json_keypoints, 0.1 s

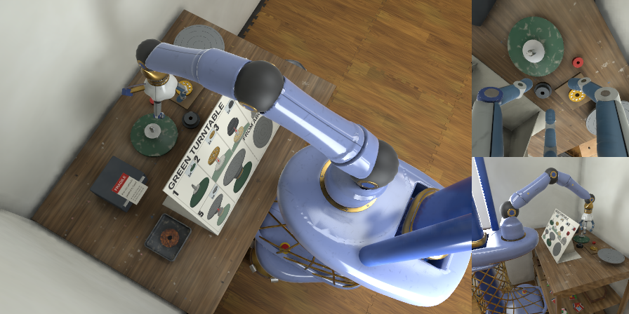R 626 22 126, -1 0 -100, 29 -96 -1, 66, tips 0 -41 147, 36 20 147, -35 20 147. Base. Camera 228 406 1231, 12 -29 -95, -88 -48 4
{"arm": {"points": [626.2, 21.5, 246.3, 613.0, 62.8, 126.5, 638.2, -18.9, 126.0], "thumb": [0.0, -40.9, 146.5], "index": [35.5, 20.0, 147.0], "middle": [-35.3, 20.1, 146.7]}, "base": [0.0, 0.0, 0.000]}

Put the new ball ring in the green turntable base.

{"arm": {"points": [632.1, -23.0, 225.0, 619.3, 18.0, 105.1, 644.5, -63.7, 104.9], "thumb": [0.0, -40.6, 147.3], "index": [35.7, 20.0, 147.0], "middle": [-35.5, 20.2, 146.8]}}
